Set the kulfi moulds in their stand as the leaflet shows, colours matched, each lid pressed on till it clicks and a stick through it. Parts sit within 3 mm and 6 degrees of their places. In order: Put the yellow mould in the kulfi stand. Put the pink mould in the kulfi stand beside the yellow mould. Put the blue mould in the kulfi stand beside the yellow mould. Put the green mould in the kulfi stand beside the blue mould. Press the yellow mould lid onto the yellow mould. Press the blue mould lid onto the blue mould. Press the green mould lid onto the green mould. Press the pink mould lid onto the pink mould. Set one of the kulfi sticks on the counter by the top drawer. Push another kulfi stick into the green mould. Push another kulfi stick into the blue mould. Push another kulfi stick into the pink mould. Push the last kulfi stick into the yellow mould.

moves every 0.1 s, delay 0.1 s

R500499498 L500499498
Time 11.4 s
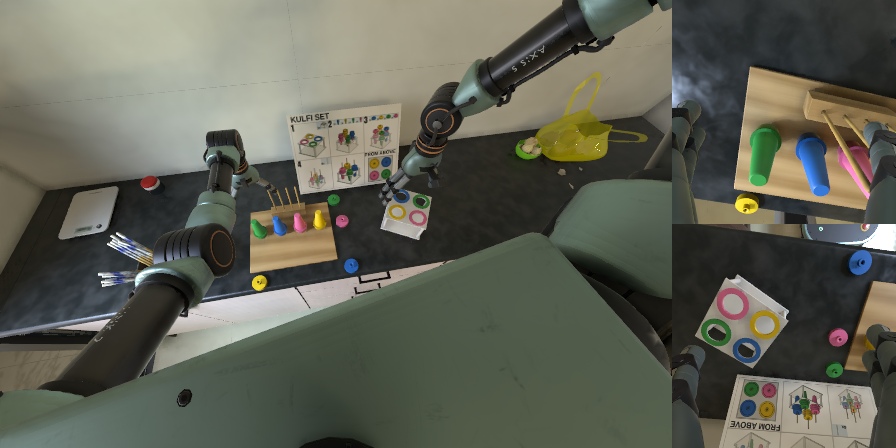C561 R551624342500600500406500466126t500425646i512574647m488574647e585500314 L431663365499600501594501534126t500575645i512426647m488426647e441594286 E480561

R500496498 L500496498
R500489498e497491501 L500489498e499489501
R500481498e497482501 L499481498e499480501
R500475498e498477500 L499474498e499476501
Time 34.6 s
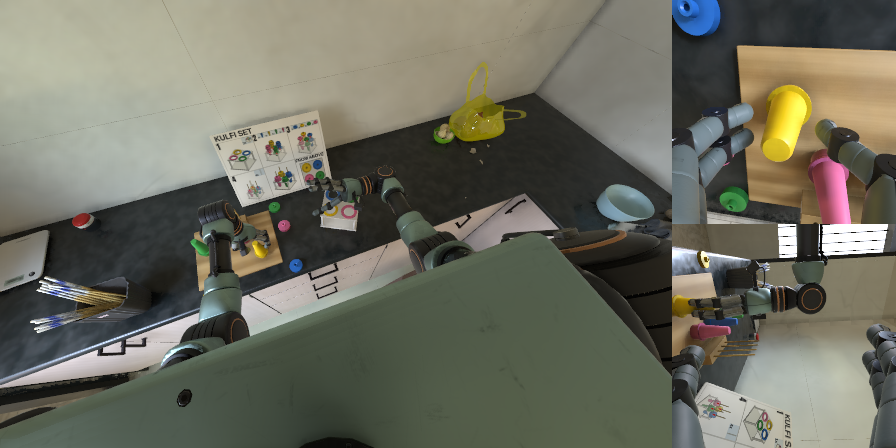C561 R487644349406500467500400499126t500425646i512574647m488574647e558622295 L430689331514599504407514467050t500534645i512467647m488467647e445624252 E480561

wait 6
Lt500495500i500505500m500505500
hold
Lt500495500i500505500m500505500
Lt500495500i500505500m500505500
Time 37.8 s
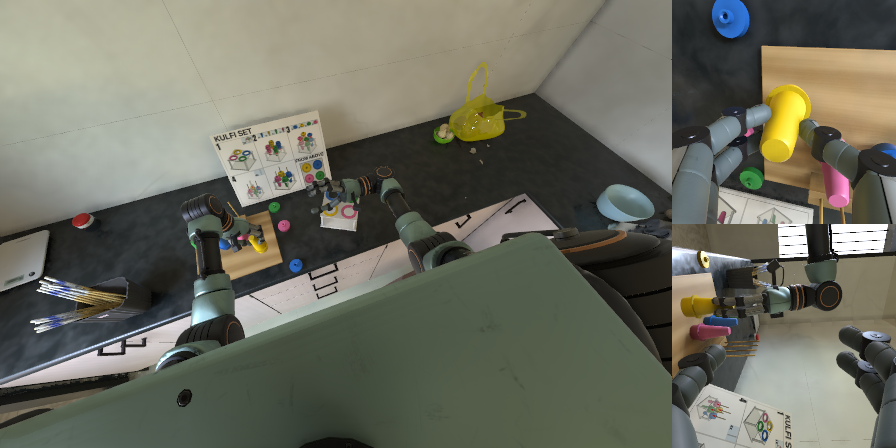C561 R486644349406500467500400499089t500444646i512550647m488550647e558622295 L432678332525597508409526467021t500520645i512482646m488481646e442624250 E480561

Rt500508500i500490500m500490500 L506480501505500485500t500492497i500506498m500506498
R498499498t500509500i500495500m500495500 L506480500505500484500t500492498
R498500498t500509500i500496500m500496500 L506482501505500484500
R498500498t500509500 L507484501506500485500
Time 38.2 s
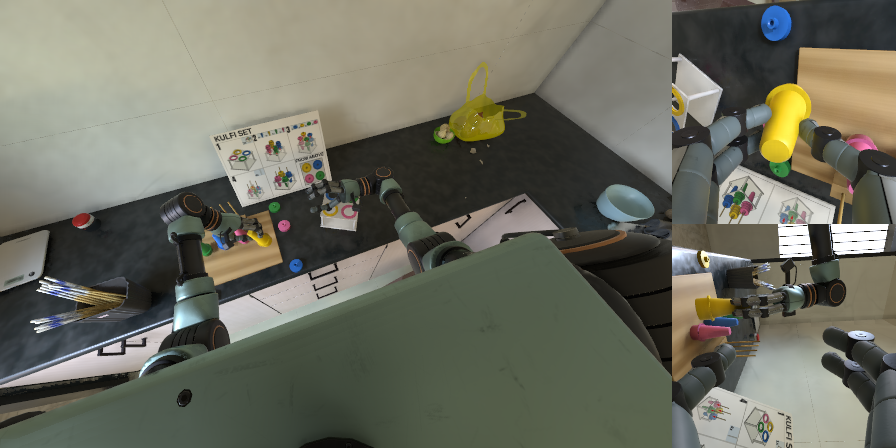C561 R485645348406500467500400499069t500453646i512538647m488538647e557622295 L435669333545588514417547470020t500520645i512482646m488482646e435625248 E480561

R498500498t500501500i500496500m500496500 L508486501506500485500
R498499498t500510498i500489498m500489498 L508487501505500485500
R498499498t500502500i500498500m500498500 L508487501505500485500
R498500498t500512498i500495499m500495499 L509487502506500485500
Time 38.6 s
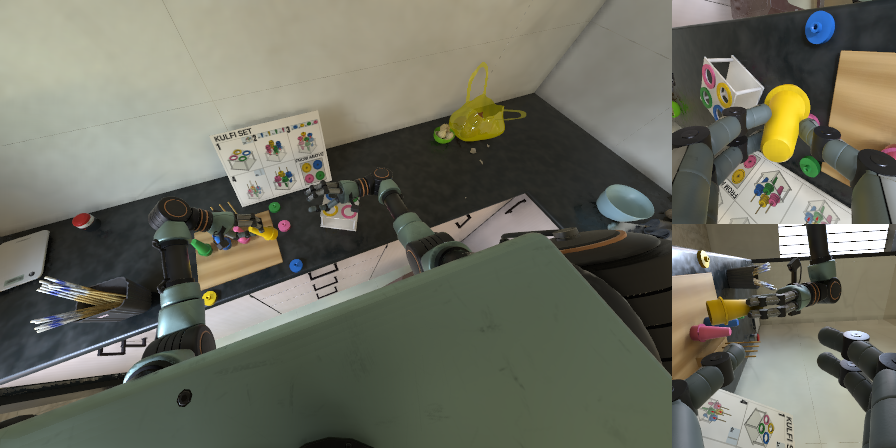C561 R484645348406500467500400499056t500460646i512533646m488533646e557622295 L439662334563574521430567474020t500520645i512482646m488482646e429625246 E480561

Rt500499501i500505501m500505501 L508488502506500485500
R499500498t500498500 L508488501505500485500
R499500498 L508488501505500485500
R499500498499500500500t500498500 L509490501505500485500
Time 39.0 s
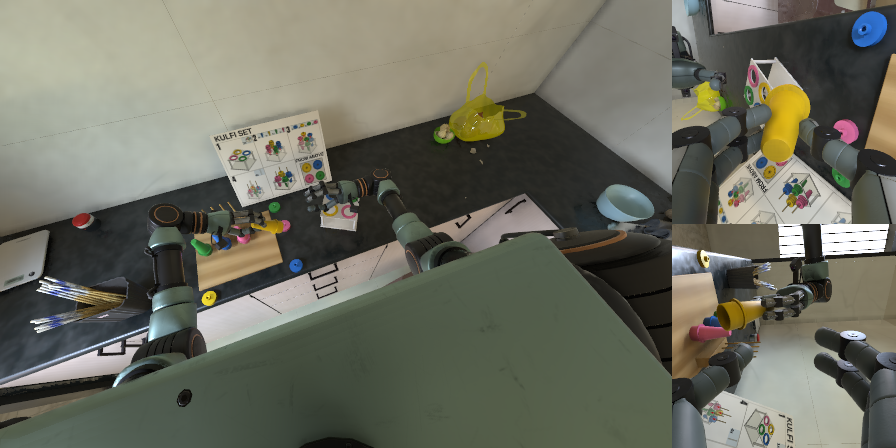C561 R483646348406500467500400499052t500465645i512534647m488534647e556622295 L443656335579556526447583481020t500520645i512482646m488482646e425624244 E480561

R498500498 L509492501506500485500
L509494501506500485500
R499500499 L508495501505500485500
R499500498 L508494502505500485500
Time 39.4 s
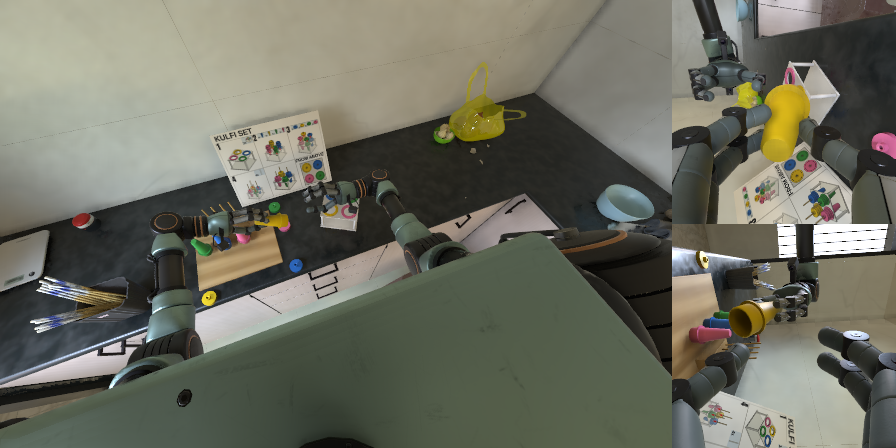C561 R482646348406500467500400500055t500463645i512535647m488535647e556622294 L447652336589535530468594488020t500520645i512482646m488482646e424624244 E480561

R498500498 L509495502506500485500
R498500498 L509495502506500485500
R499500498 L508495502505500487500
R499500498 L508496501504500488500
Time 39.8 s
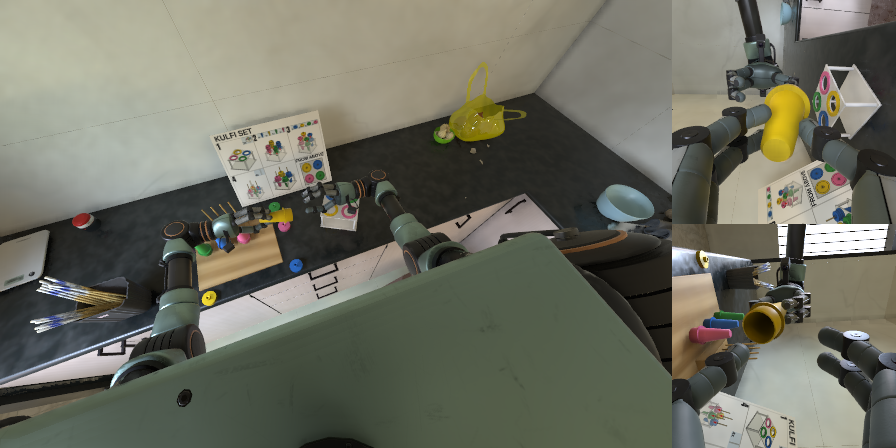C561 R482647347406500467500400500055t500463645i512535647m488535647e555622294 L451649338595508531493600497020t500520645i512482646m488482646e425623248 E480561

L508497501504500489500
R499499499 L507497501504500490500
R499499499 L505497500503499492500
L504497500502500494500
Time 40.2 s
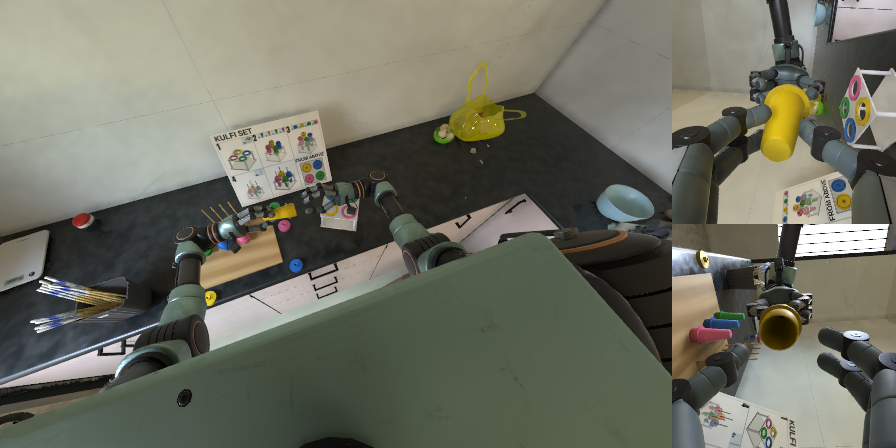C561 R481647347406500467500400500055t500463645i512535647m488535647e554622294 L453648339595492531507600502020t500520645i512482646m488482646e426622251 E480561

R500499498 L503498499501500496500
L502498499501500498500
hold
hold
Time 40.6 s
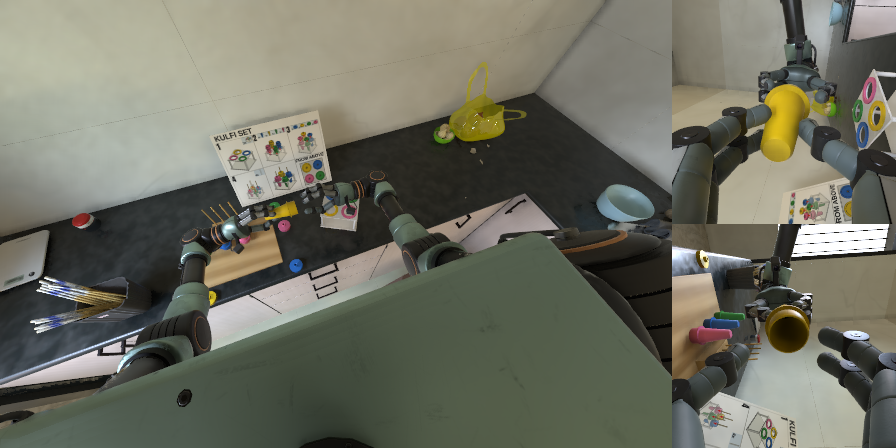C561 R481647347406500467500400500055t500463645i512535647m488535647e554622294 L454647339594485532514599504020t500520645i512482646m488482646e427621252 E480561

hold
R499499498
R497498497501501500500
R495497497501501499500
R495497496
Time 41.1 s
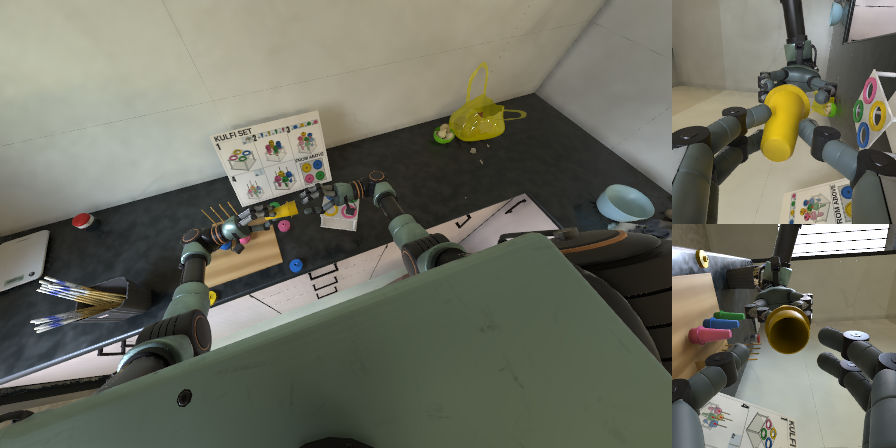C561 R480647347405500468500400499055t500463645i512535647m488535647e554622293 L455647339594485532514599504020t500520645i512482646m488482646e427621253 E480561

R495497496501501499500
R495498496
R496498497500501499500
R496498497500500499500
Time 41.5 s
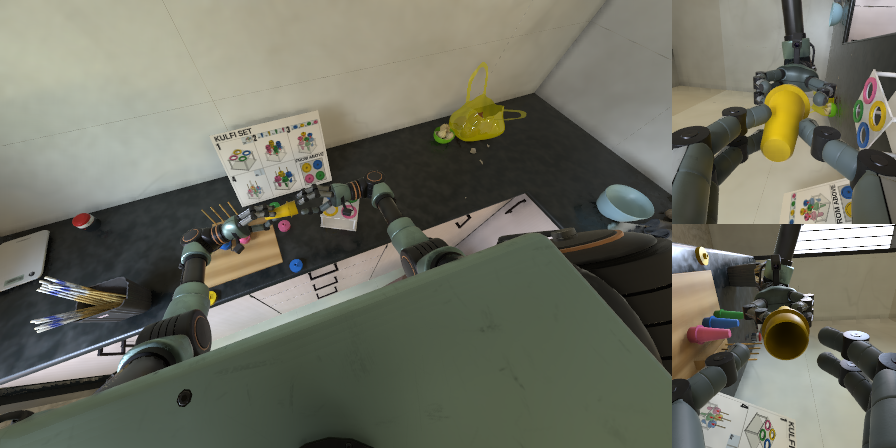C561 R478646346405502469498400498055t500463645i512535647m488535647e554624291 L455647339594485532514599504020t500520645i512482646m488482646e427621253 E480561

R495498497
R495498497501500500500
R495499497
R495499496
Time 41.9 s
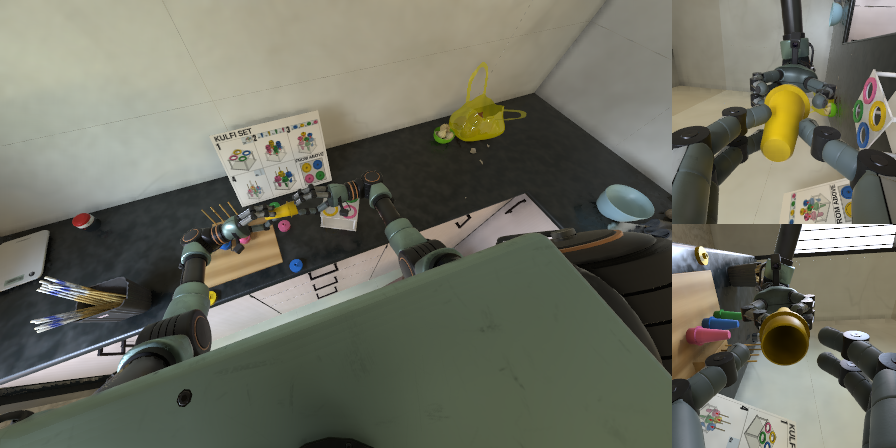C561 R476646345405503469497400498055t500463645i512535647m488535647e552624290 L455647339594485532514599504020t500520645i512482646m488482646e427621253 E480561

R495499497
R495499497 Lt500491497i500505499
R495499497
R495499497
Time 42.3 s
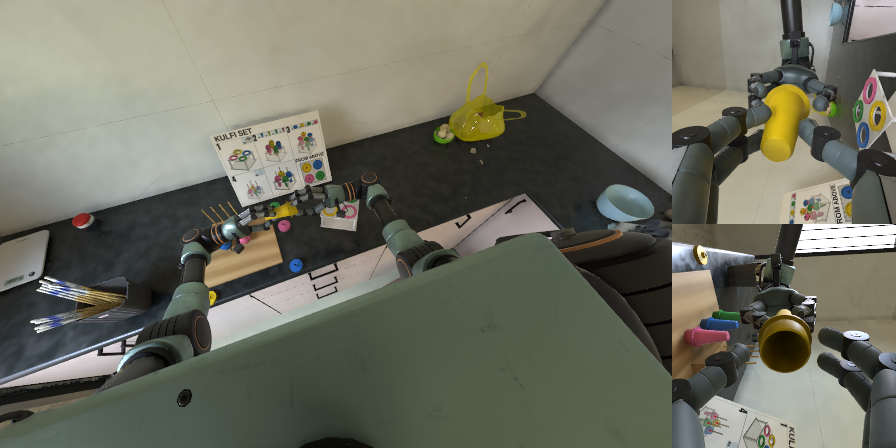C561 R473646344405503469497400498055t500463645i512535647m488535647e551624290 L455647339594485532514599504020t500519645i512482646m488482646e427621253 E480561

hold
hold
hold
Rt500505500i500495500m500495500
hold
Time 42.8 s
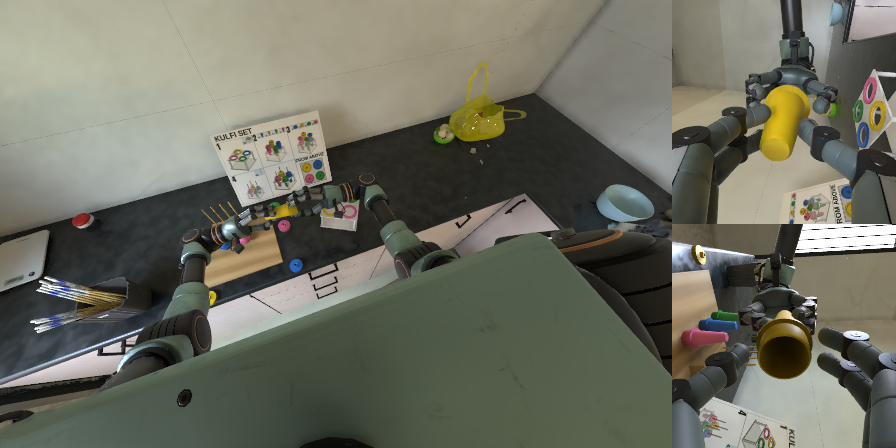C561 R472646344405503469497400498055t500463645i512535647m488535647e550624289 L455647339594485532514599504020t500519645i512482646m488481646e427621253 E480561

Rt500505500i500495500m500495500
R500499499t500505500i500494500m500494500
Rt500505500i500494500m500494500
Rt500505500i500494500m500494500
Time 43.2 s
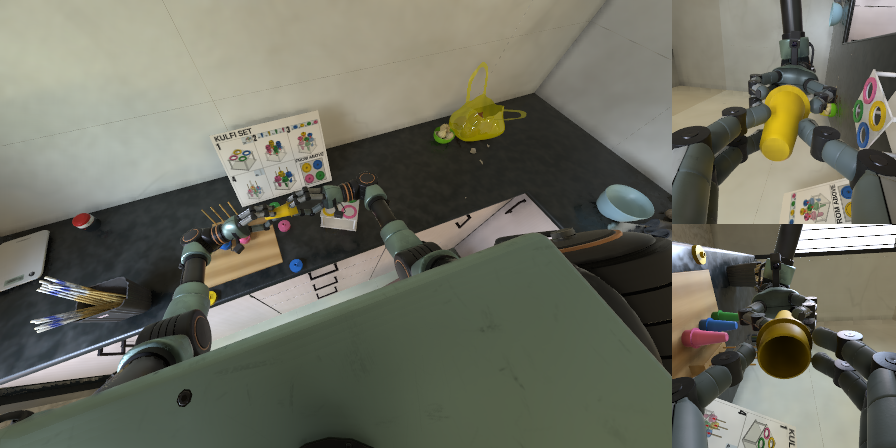C561 R472646344405503469497400498044t500469645i512530647m488530647e550624290 L455647339594485532514599504020t500519645i512482646m488481646e427621253 E480561

Rt500505500i500494500m500494500
Rt500499500i500498500m500494500
Rt500502499i500498499m500498499
Rt500508498i500495498m500496498
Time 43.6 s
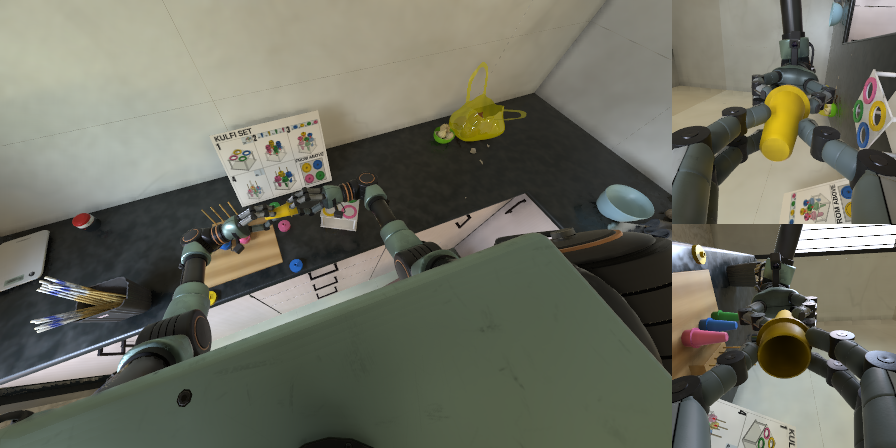C561 R472646344405503469497400498036t500472646i512525647m488524647e550624290 L454647339594485532514599504020t500519645i512482646m488481646e427621253 E480561

Rt500513497i500492498m500494498
Ri500492498m500492498
Rt500512497i500491498
Rt500511497m500491498 Lt500495498i500503499m500503499
Lt500499500i500501500m500501500
Lt500501500i500499500m500499500
Lt500503500i500497500m500497500
Lt500504500i500496500m500496500
Lt500507500i500493500m500493500
